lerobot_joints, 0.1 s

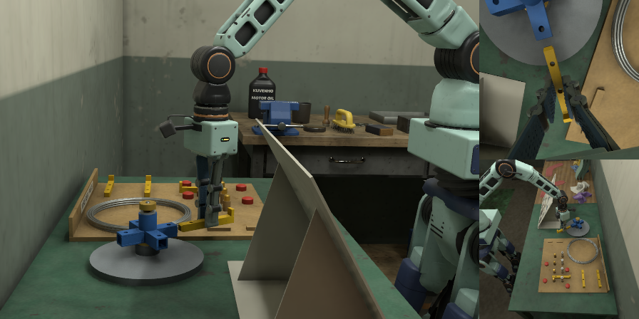R joints -9 49 6 88 -6 42 -13, 574 119 922, 0 0 -100, 49 -87 0, 13. Torso joints 455. Base. Camera 640 1147 1249, -12 -97 -21, -99 11 4
{"j1.pos": -8.6, "j2.pos": 49.5, "j3.pos": 5.5, "j4.pos": 88.5, "j5.pos": -6.4, "j6.pos": 42.1, "j7.pos": -12.6, "grip.pos": 10, "t1.pos": 454.5, "forward.pos": 0.0, "left.pos": 0.0, "turn_left.pos": 0.0}

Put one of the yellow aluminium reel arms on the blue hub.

{"j1.pos": -8.8, "j2.pos": 50.0, "j3.pos": 5.5, "j4.pos": 87.4, "j5.pos": -6.4, "j6.pos": 42.7, "j7.pos": -12.5, "grip.pos": 5, "t1.pos": 454.6, "forward.pos": -0.1, "left.pos": -0.1, "turn_left.pos": 0.0}
